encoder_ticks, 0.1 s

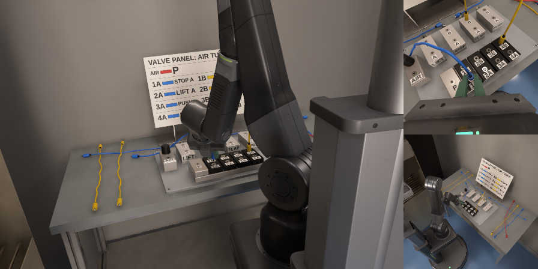R joints -38 26 134 -93 31 146, 406 125 92, 56 -22 -80, -37 -93 0, 13. Torso joints 465. Base. Camera -451 244 523, 92 -9 -38, -13 -99 -7
1620,2345,3574,994,2405,3711,13,465,0,0,2048

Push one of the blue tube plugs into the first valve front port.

1624,2360,3576,962,2405,3743,0,465,0,0,2048
